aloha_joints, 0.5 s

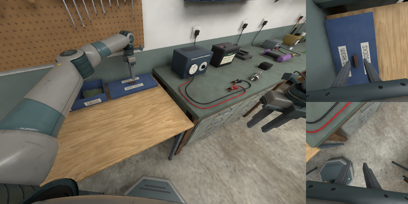R joints 92 79 -77 132 -80 101 -109, 407 -410 142, 0 0 -100, -29 -96 0, 42. L joints 92 20 -88 46 89 -93 -34, 805 243 94, 0 0 -100, -86 -51 0, 46. Torso joints 605. Base. Head 6 46. Camera 135 8 530, 68 8 -73, 11 -99 0
[1.607, 0.354, -1.533, 0.796, 1.556, -1.628, -0.589, 0.36, 1.607, 1.384, -1.337, 2.299, -1.388, 1.763, -1.910, 0.33, 0.605, 0.000, 0.000, 0.000, 0.112, 0.808]

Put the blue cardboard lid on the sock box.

[1.577, 0.361, -1.531, 0.745, 1.539, -1.604, -0.623, 0.36, 1.607, 1.384, -1.337, 2.299, -1.388, 1.763, -1.911, 0.33, 0.605, 0.000, 0.000, 0.000, 0.112, 0.808]
